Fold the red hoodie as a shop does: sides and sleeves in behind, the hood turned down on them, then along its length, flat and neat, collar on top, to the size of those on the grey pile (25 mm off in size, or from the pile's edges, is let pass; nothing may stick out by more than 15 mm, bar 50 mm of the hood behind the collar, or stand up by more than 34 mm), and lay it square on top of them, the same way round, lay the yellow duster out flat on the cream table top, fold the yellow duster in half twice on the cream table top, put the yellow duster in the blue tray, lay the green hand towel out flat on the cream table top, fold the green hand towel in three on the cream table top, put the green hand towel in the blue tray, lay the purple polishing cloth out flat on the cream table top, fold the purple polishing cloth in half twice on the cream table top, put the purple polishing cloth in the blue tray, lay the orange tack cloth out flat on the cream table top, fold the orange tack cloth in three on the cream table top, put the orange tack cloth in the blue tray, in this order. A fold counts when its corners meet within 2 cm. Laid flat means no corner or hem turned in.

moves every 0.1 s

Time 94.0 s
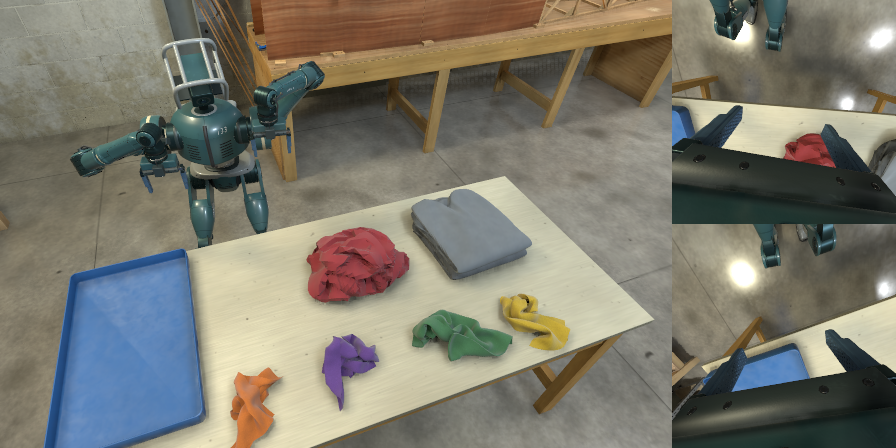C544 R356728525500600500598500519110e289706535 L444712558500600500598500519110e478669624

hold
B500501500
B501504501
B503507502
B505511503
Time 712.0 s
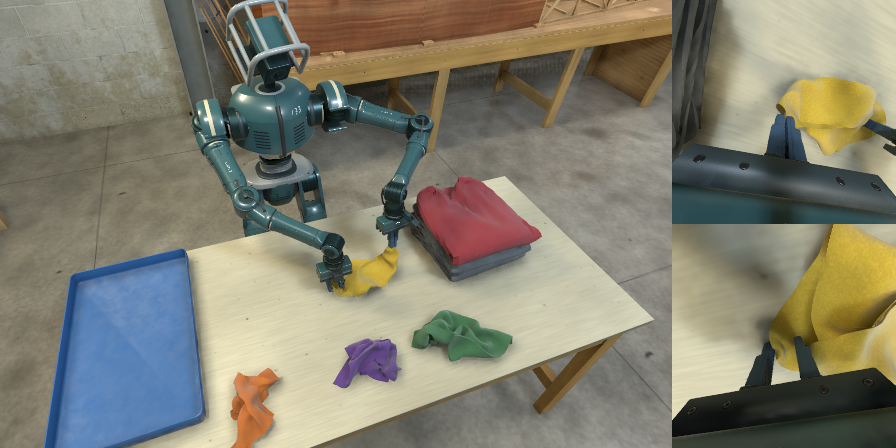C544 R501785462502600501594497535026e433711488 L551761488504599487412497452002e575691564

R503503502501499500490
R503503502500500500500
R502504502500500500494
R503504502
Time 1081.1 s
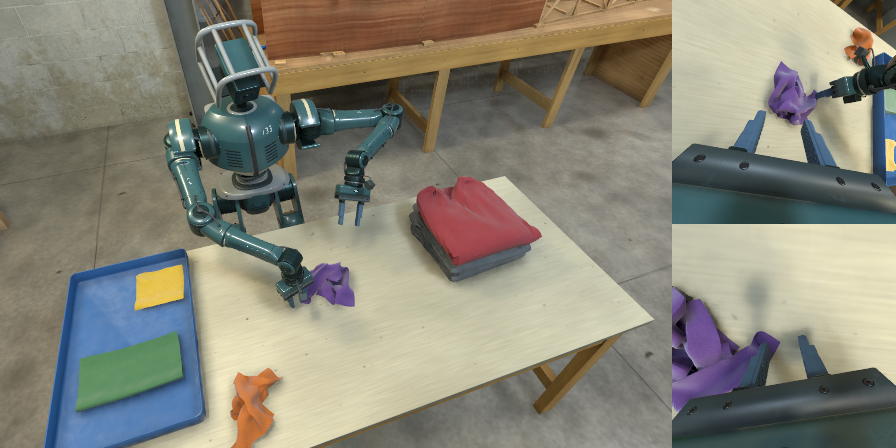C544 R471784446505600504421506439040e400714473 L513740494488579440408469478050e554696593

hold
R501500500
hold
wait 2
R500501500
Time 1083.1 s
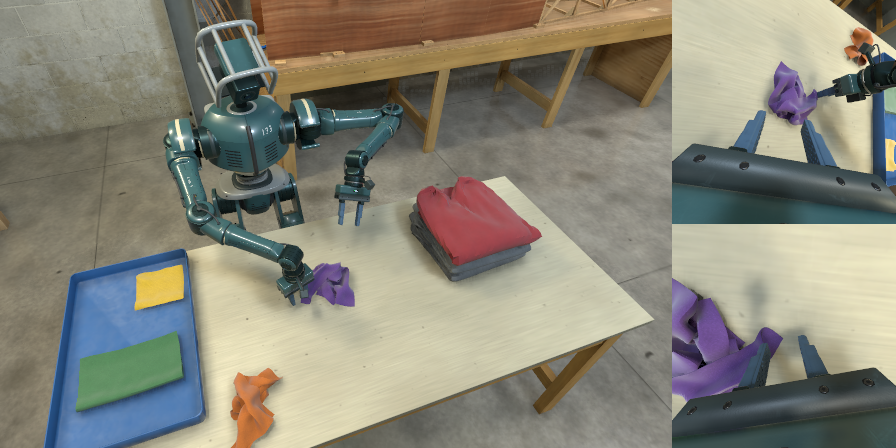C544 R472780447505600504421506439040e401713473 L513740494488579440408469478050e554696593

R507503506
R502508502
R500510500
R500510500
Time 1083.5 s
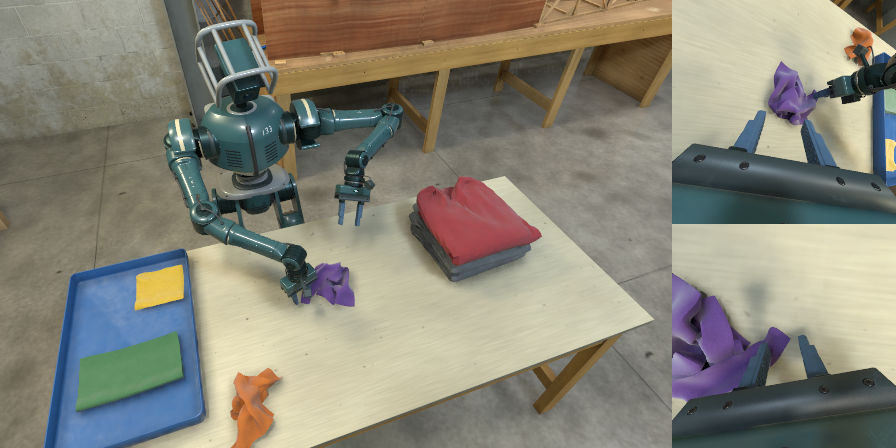C544 R474783449505600504421506439040e403714474 L513740494488579440408469478050e554696593

hold
R500502500
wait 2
R500501500
R500502500
R500503500
R500503500
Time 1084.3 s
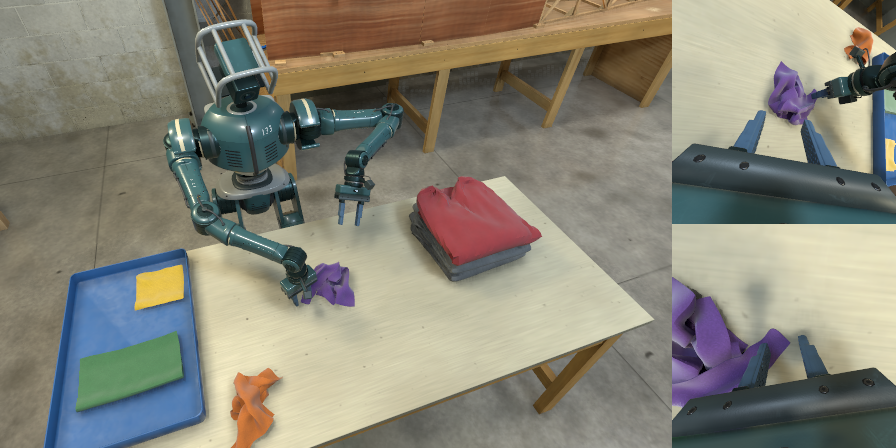C544 R474784449505600504421506439040e403715475 L513740494488579440407469478050e554696593

hold
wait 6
R500504500501500499500
R501504501501500499495
R501503501501500499500
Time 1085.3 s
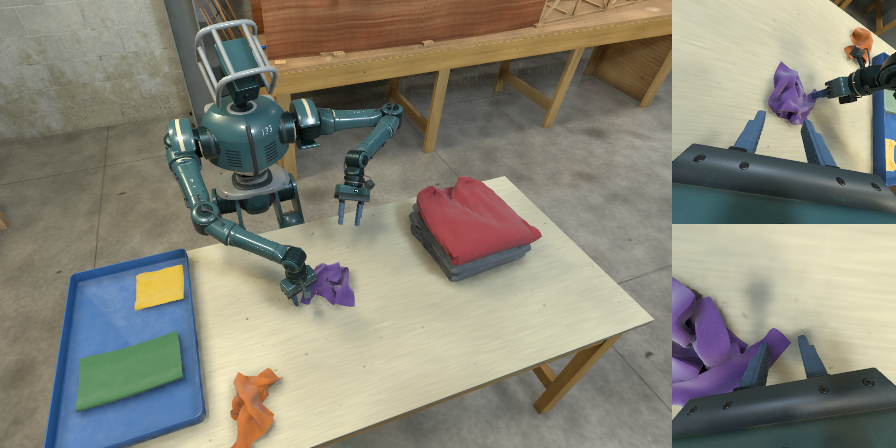C544 R473784448505600504421507439036e403715475 L513740494488579440407469478050e554696593

R504503503501500498495
hold
R504503504501500499494
R505503504
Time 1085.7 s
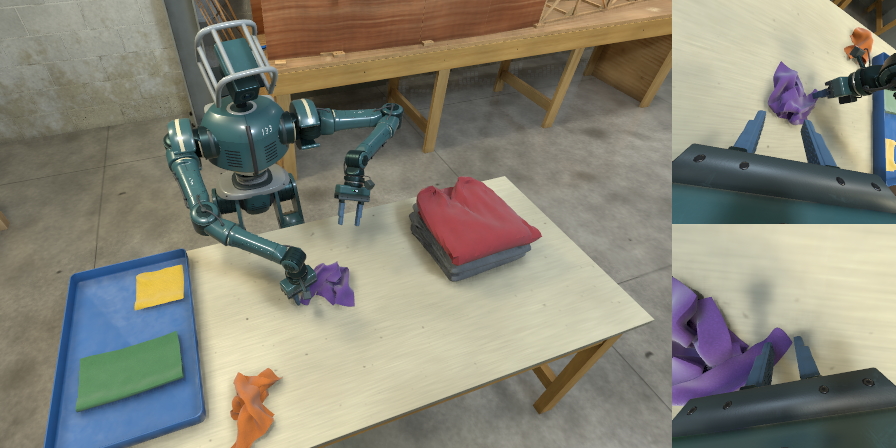C544 R474784449506600504421508439027e403715475 L513740494488579440407469478050e554696593

R504503504501500499493
R504503504501500498500
R502503502501500499497
R502503502501500499500
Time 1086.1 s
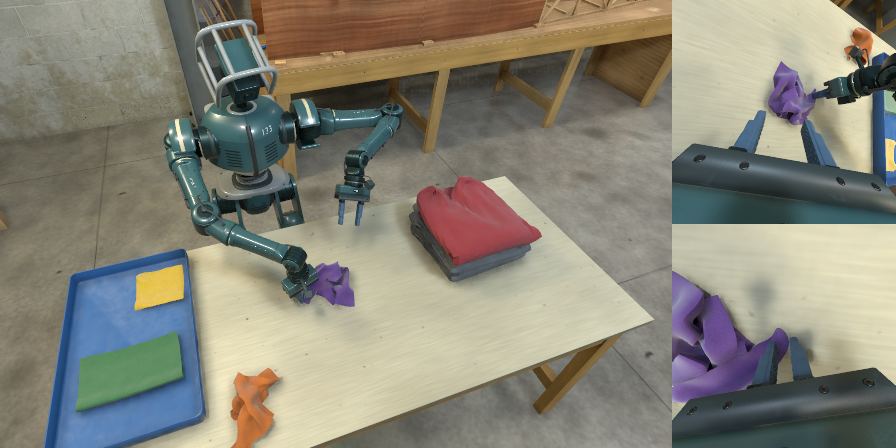C544 R476784450508600506421510439017e403715475 L513740494488579440407469478050e554696593

R502503502501500499495
R503503503
R502503502501500500497
R502503502
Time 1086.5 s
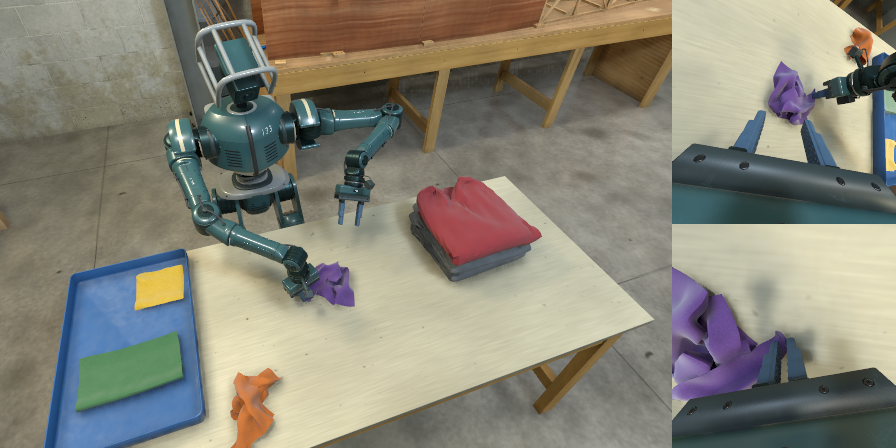C544 R476784451509599507421511440009e403715475 L513740494488579440407469478050e554696593

R502503502501500499497
R502504502
R501504502
R501503502
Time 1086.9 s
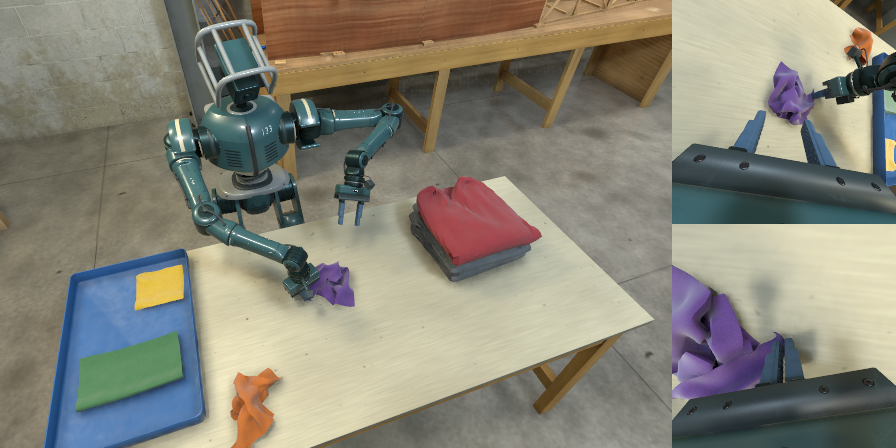C544 R477784451510599507421513440005e404716475 L513740494488579440407469478050e554696593

hold
R501504501
hold
R500503501
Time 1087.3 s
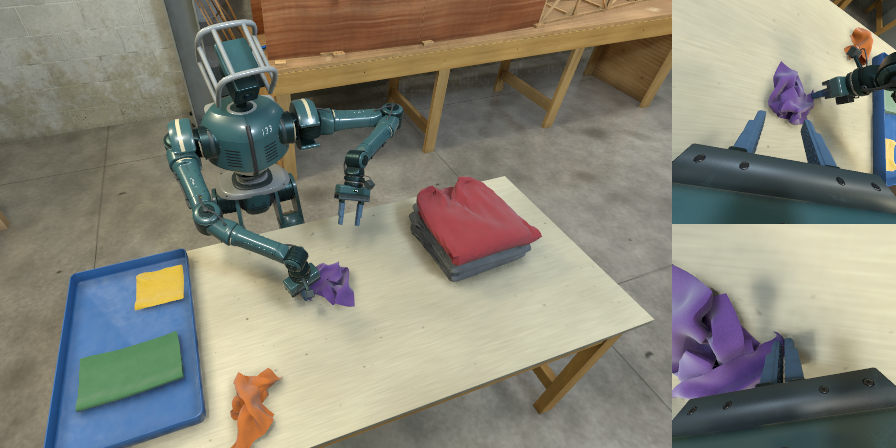C544 R477784451510599507421512440005e404716476 L513740494488579440408469478050e554696593

hold
hold
R500492503
R501480505499499501500
R502472504498499501495
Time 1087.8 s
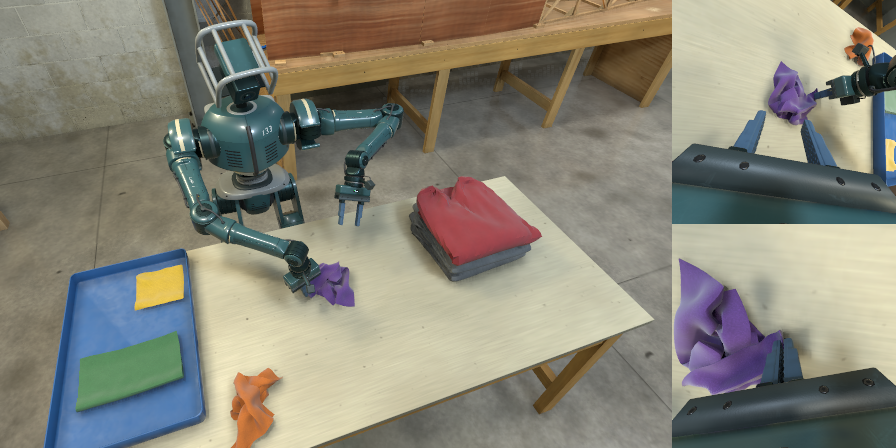C544 R478779453509599506422511439003e403714474 L513740494488579440408469478050e554696593

R502472504
R502472504499500501500
R502472505498500501500
R502470505498500500500
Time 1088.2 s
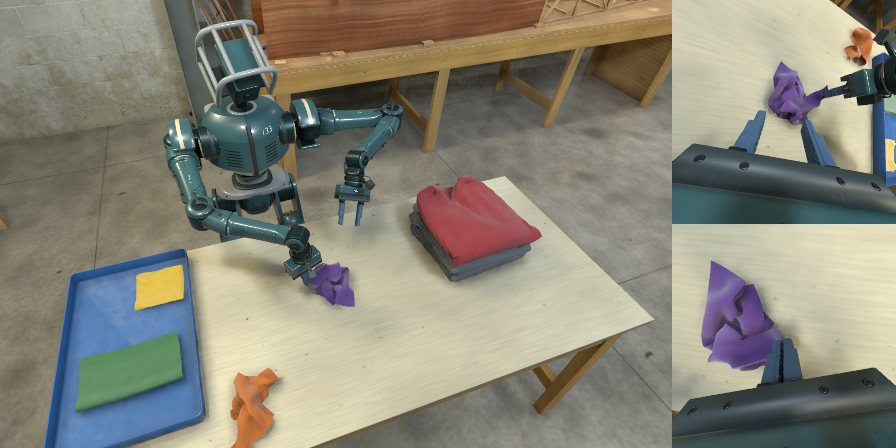C544 R479766455508600504422509438002e402707472 L513740494488579440408469478050e554696593

R502467504497500498500
R501465504497500498500
R501465504497500499500
R501464505497500498500
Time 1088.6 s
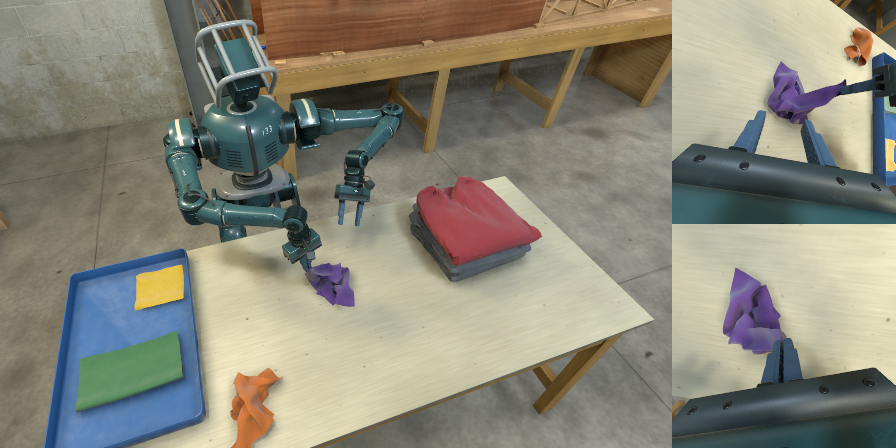C544 R479752456511599499422508438002e399699470 L513740494488579440408469478050e554696593

R500464505497500498500
R500465505497500499500
R501465505497500499500
R501465506496500498500
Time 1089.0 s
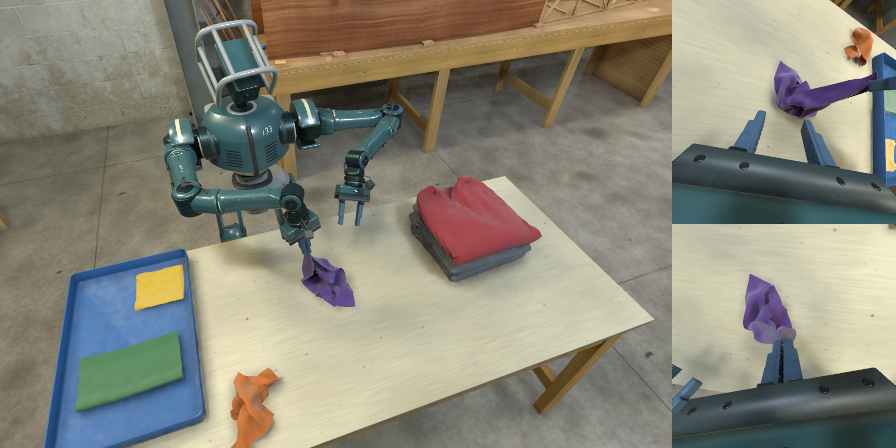C544 R479734459514599494422507438002e398691470 L513740494488579440408469478050e554696593

R501464505496500498500
R499463503497500498500
R498463501497500497500
R497463500496500496500
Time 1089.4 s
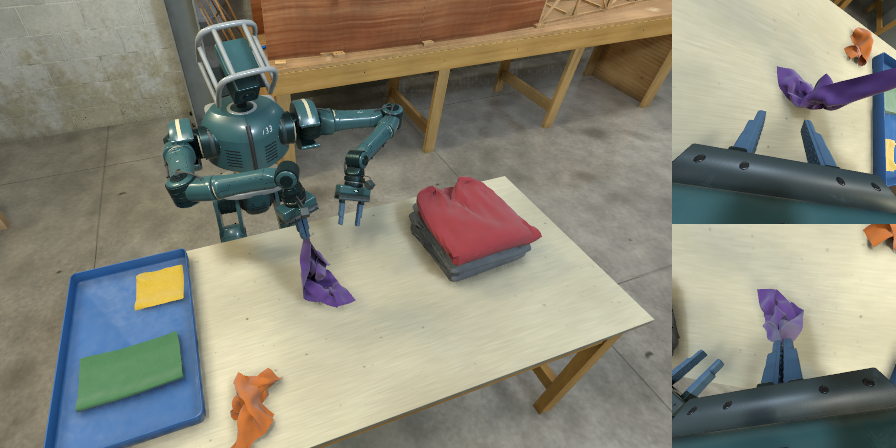C544 R479718460519598488422507437002e396682470 L513740494488579440408469478050e554696593

R496462501496500496500
R496462500496500497500
R496463500496500497500
R496463500496501497500
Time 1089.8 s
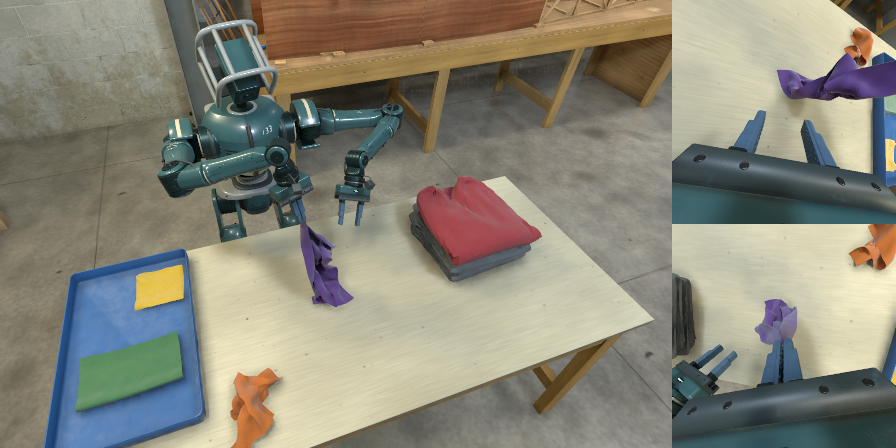C544 R477701460524595482423507437002e393674471 L513740494488579440408469478050e554696593

R496463500496501496500
R496462500496500496500
R495462500496500497500
R495462500496500497500
